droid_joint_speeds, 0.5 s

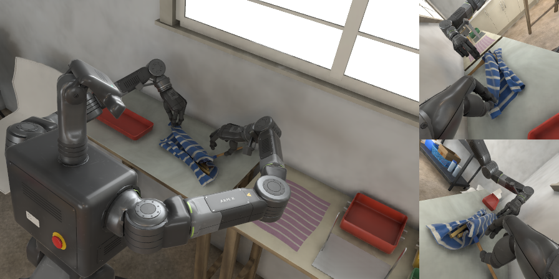R joints 93 35 -85 68 135 -66 -80, 583 -93 853, 6 30 -95, -17 94 29, 36, tips 15 21 124, 24 72 125, 6 72 125, -10 40 66, -21 39 59. L joints 79 24 -46 55 93 -93 -70, 612 150 837, 0 -6 -100, 9 99 -6, 0, tips 13 -45 124, 25 -51 126, 7 -54 127, -10 -43 56, -22 -42 51. Torso joints 180. Base. Camera -319 -608 1757, 65 41 -64, 58 -81 7

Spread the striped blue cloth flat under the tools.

[-0.11, 0.14, 0.02, 0.13, 0.15, 0.25, 0.08, 0.63, 0.000, 0.000, 0.000, 0.000, 0.000, 0.000, 0.000, 0.000, 0.000, 0.000, 0.000, 0.000, 0.000, 0.000, 0.000, 0.00, 0.00, 0.00, -0.01, 0.00, 0.00, -0.01, 1.00, 0.000, 0.000, 0.000, 0.000, 0.000, 0.000, 0.000, 0.000, 0.000, 0.000, 0.000, 0.000, 0.000, 0.000, 0.000, 0.002, 0.000, 0.000, 0.000]
